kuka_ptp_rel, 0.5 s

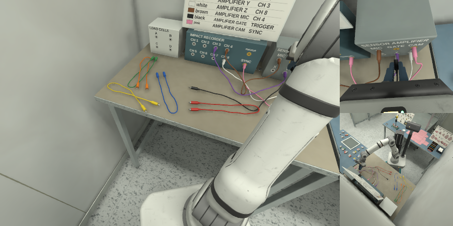R joints 51 16 95 15 41 -28, 472 -455 105, 43 -28 -86, -53 -85 0, 11. Torso joints 307. Base. Head -10 49. Camera 0 136 475, 64 -11 -76, -17 -98 0

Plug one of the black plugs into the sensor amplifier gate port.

PTP_REL {A1 0.03, A2 1.44, A3 -2.15, A4 -0.19, A5 0.72, A6 0.24}
GRIP(0.0)
